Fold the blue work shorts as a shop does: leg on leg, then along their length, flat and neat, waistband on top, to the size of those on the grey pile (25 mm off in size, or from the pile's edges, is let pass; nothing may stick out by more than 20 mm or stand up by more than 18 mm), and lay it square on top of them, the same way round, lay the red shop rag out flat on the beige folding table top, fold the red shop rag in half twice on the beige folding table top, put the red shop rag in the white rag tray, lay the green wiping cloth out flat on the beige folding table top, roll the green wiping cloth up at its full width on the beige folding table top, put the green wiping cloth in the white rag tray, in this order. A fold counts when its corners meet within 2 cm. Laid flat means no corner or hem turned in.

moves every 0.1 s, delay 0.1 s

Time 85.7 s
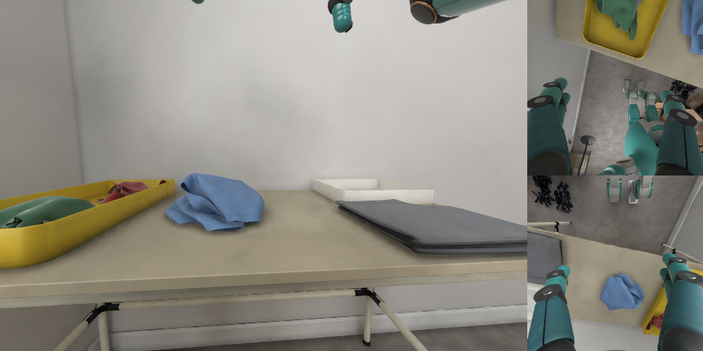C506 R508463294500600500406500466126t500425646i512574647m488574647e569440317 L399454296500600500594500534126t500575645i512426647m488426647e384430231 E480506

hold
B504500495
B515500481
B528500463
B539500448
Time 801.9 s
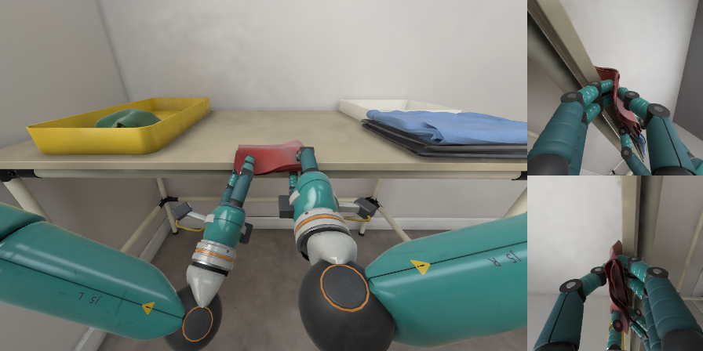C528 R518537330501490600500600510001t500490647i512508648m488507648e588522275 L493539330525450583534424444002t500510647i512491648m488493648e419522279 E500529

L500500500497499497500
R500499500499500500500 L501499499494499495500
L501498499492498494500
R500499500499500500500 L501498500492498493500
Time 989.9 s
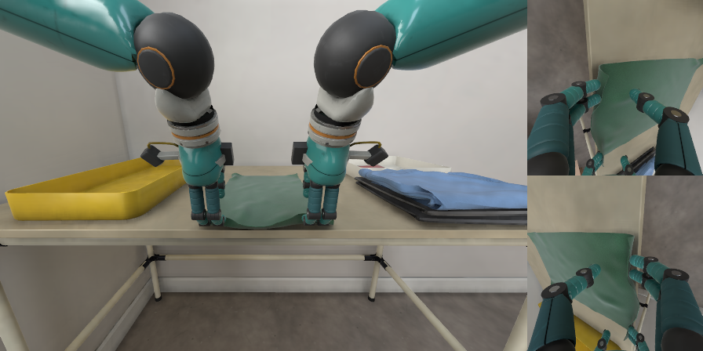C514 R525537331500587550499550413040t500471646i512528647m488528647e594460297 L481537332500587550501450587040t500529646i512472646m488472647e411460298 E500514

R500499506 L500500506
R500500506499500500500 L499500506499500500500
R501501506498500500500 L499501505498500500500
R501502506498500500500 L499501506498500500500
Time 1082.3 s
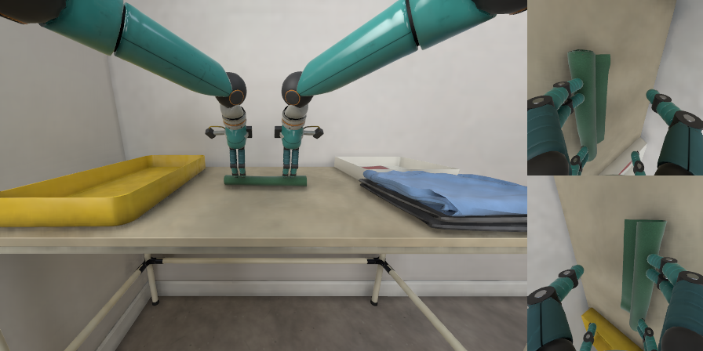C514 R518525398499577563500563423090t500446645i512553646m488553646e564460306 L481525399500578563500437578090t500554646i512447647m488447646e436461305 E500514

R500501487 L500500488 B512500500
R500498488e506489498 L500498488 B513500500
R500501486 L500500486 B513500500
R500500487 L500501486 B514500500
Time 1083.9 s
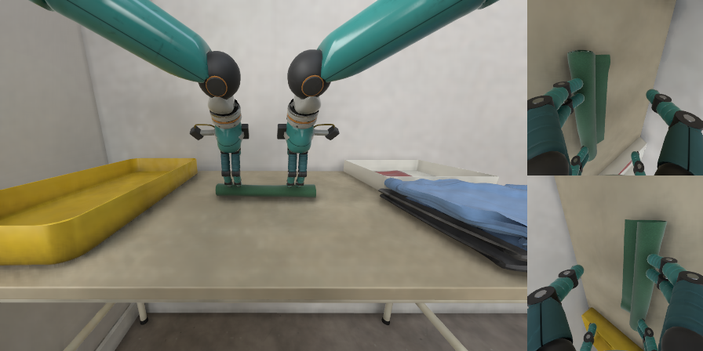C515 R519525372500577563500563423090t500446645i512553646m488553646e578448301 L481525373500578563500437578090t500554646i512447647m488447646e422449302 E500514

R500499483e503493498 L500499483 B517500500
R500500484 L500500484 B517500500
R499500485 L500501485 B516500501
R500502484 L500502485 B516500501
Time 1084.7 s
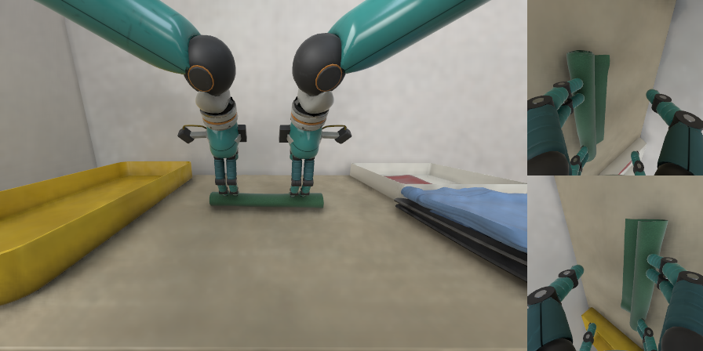C514 R520526357499577563500563423090t500446645i512553646m488553646e583446300 L482526358500578563500437578090t500554646i512447647m488447646e419447299 E500514

R500500486 L500500486 B514500500
R500500487 L500500487 B513500500
R500500488 L500500488 B513500500
R500500488 L500500488 B512500500
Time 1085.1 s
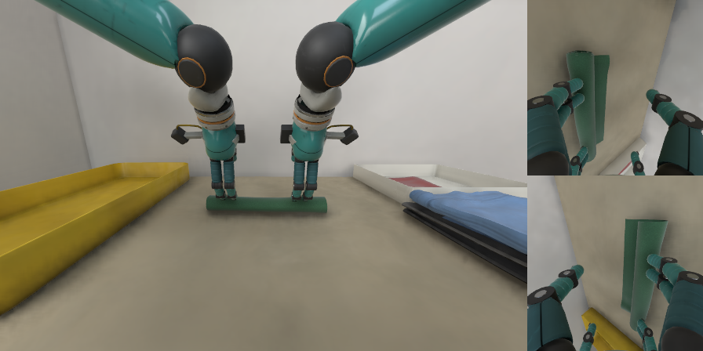C515 R518523348500577563500563423090t500446645i512553646m488553646e582443296 L481523350500578563501437578090t500554646i512447647m488447646e416443297 E500514

R500500489 L500500489 B511500500
R500500490 L500500490 B510500500
R500500491 L500500491 B509500500
R500500492 L500501492 B509500500
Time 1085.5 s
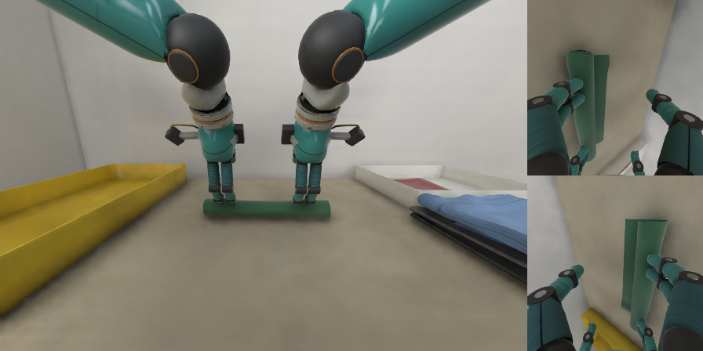C514 R518525347499578563500563422090t500446645i512553646m488553646e583445300 L481525348500578563500437578090t500554646i512447647m488447646e416445298 E500514

R500500492 L500500492 B508500500
R500500493 L500500493 B507500500
R500500494e498496499 L500500494 B506500500
R500500495 L500500495e502498500 B505500500
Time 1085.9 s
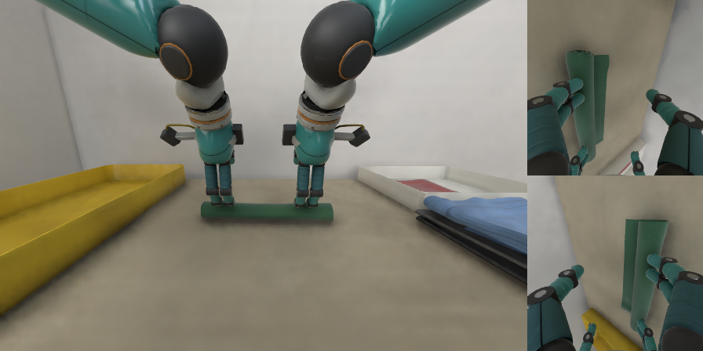C515 R514524341499578563501563422090t500446645i512553646m488553646e580443297 L477524342500578563499437578090t500554646i512447647m488447646e411444296 E500514

R500500496e500500500 L500500495 B504500500
R499499497 L501499497 B503500500
R501504496 L499504497 B503500500
L500497499
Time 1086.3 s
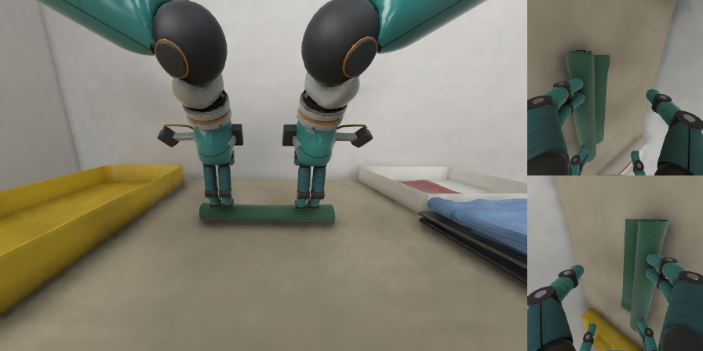C514 R521525339500578563499563422090t500446645i512553646m488553646e586443296 L484525341501578563501437578090t500554646i512447647m488447646e418444298 E500514

L500500499
hold
hold
hold
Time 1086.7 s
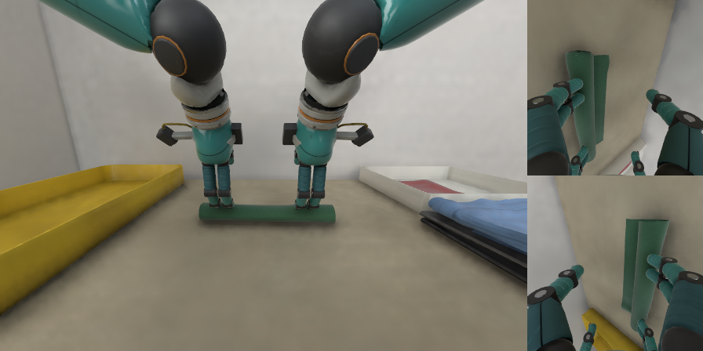C514 R521524339500578563499563422090t500446645i512553646m488553646e586442296 L484524340501578563501437578090t500554646i512447647m488447646e417444297 E500514

R500500497 L500500498
R500500494499500500500 L500500494499500500500
R500500492 L500500492
R500501492499500500500 L500501491499500500500
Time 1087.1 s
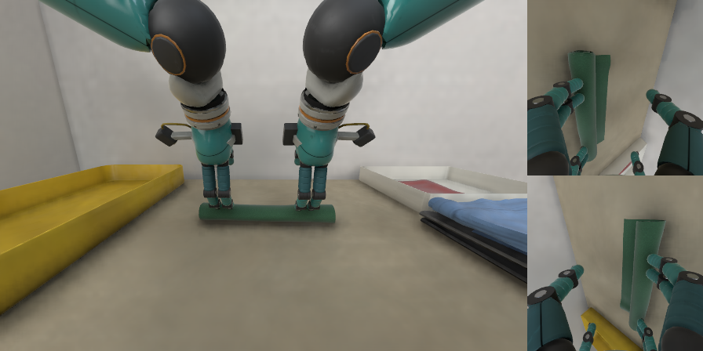C514 R521524338500578563499563422090t500446645i512553646m488553646e586442296 L484524339501578562501438578090t500554646i512447647m488447646e417443297 E500514

R500503492499500500500 L500503491499500500500
R500505492498500500500 L500505492498500500500
R500506494 L501506494
R500505496499500500500 L501505495499500500500
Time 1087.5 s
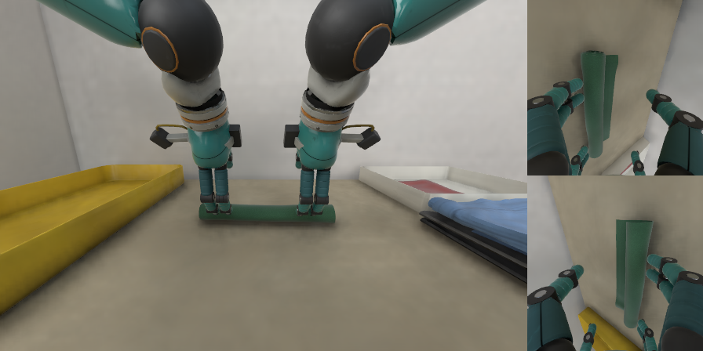C514 R521525334500579561499561421090t500446645i512553646m488553646e586443296 L484525335501579561501439579090t500554646i512447647m488447646e417444297 E500514

R500503498
hold
hold
R500504501 L500504501
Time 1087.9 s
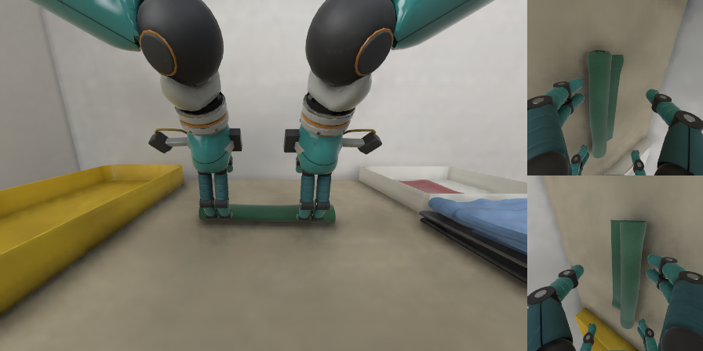C514 R521527333500580560499560420090t500446645i512553646m488553646e586443296 L484526334501580560501440580090t500554646i512447647m488447646e418444298 E500514

R500508502499500500500 L500508502499500500500
R500510503 L500510502
R501510505499500500500 L500510503499500500500
R501507506 L500508505
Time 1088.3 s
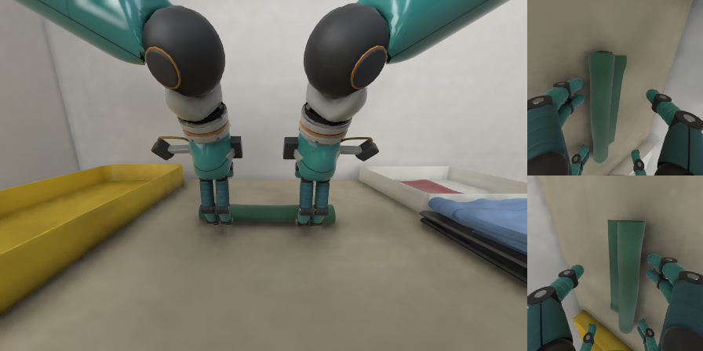C514 R521530334500580560499560420090t500446645i512553646m488553646e585445297 L484530335501581559501441581090t500554646i512447647m488447646e418446298 E500514

R500504506 L500504507
R500502506 L500501507
R500501507 L500500508
R500498507 L500498507
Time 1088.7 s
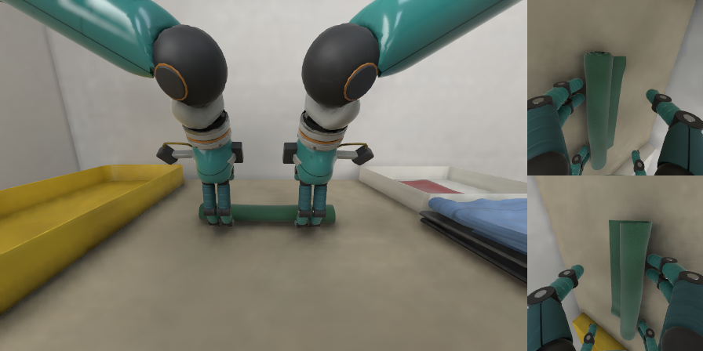C514 R521532337500581559499559419090t500446645i512553646m488553646e585447297 L484532338501581559501441581090t500554646i512447647m488447646e418448299 E500514

R500495506 L500496506
R500494506 L500494506
R500495506 L500495506
R500495507 L500495507
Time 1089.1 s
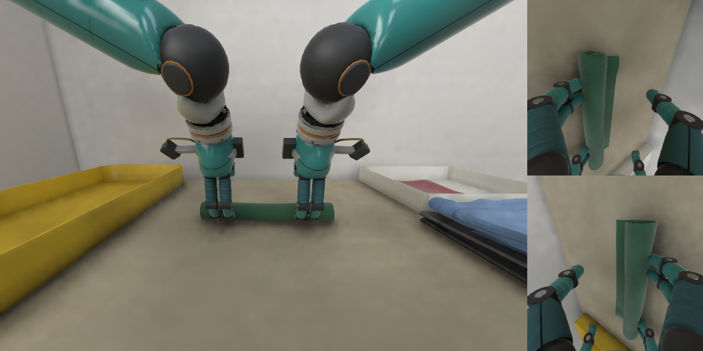C514 R521530339500581559499559419090t500446645i512553646m488553646e585446297 L484530341501581559501441581090t500554646i512447647m488447646e418447299 E500514

R501495507 L500496507
R501495507 L499496506
R500496506502500500500 L499496506502500500500
R499496506503500500500 L500496507503500500500
